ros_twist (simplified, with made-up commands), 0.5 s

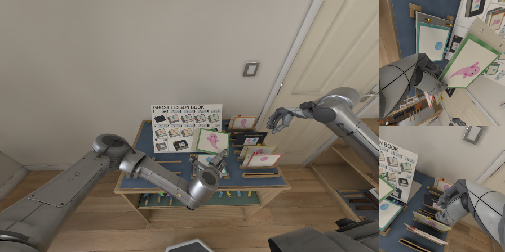R 489 -497 1056, -3 31 -95, 98 -17 -9, 18, tips 16 34 134, 25 67 135, 6 68 135, -11 68 132. L 461 -257 970, 58 -80 14, -23 0 97, 0, tips 17 -42 134, 26 -58 136, 7 -58 135, -11 -47 60. Base. Head -12 41. Camera 137 -21 1466, 73 -15 -66, -20 -98 0

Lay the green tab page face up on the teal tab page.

right_twist: {linear: {x: -0.020, y: -0.058, z: -0.069}, angular: {x: -0.44, y: -0.04, z: -0.01}}
right_gripper: {position: 0.018}
right_thumb: {thumb_x: 0.000, thumb_y: 0.000, thumb_z: 0.000}
right_index: {index_x: 0.000, index_y: 0.000, index_z: 0.000}
right_middle: {middle_x: 0.000, middle_y: 0.000, middle_z: 0.000}
right_ring: {ring_x: 0.000, ring_y: 0.000, ring_z: 0.000}
left_twist: {linear: {x: -0.024, y: -0.016, z: -0.046}, angular: {x: -0.22, y: 0.41, z: 0.27}}
left_gripper: {position: 0.000}
left_thumb: {thumb_x: 0.000, thumb_y: 0.001, thumb_z: -0.002}
left_index: {index_x: 0.000, index_y: 0.000, index_z: 0.000}
left_middle: {middle_x: 0.000, middle_y: 0.000, middle_z: 0.000}
left_ring: {ring_x: 0.000, ring_y: 0.000, ring_z: 0.000}
cmd_vel: {linear: {x: 0.000, y: 0.000}, angular: {z: 0.000}}
head: {pan: 0.00, tilt: 0.00}
